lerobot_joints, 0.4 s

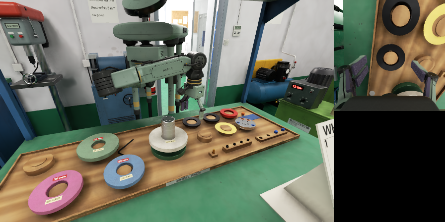R joints 3 99 -72 125 109 -99 -16, 409 324 75, -1 0 -100, 65 76 0, 106. Torso joints 614. Base. Camera 1062 393 418, -85 -26 -45, -28 96 -1
{"j1.pos": 3.5, "j2.pos": 99.4, "j3.pos": -71.8, "j4.pos": 124.6, "j5.pos": 108.5, "j6.pos": -98.9, "j7.pos": -15.5, "grip.pos": 88, "t1.pos": 613.8, "forward.pos": 0.0, "left.pos": 0.0, "turn_left.pos": 0.0}

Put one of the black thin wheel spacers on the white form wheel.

{"j1.pos": 3.8, "j2.pos": 99.0, "j3.pos": -72.4, "j4.pos": 125.0, "j5.pos": 107.8, "j6.pos": -98.7, "j7.pos": -15.7, "grip.pos": 88, "t1.pos": 613.9, "forward.pos": 0.1, "left.pos": -0.2, "turn_left.pos": 0.0}
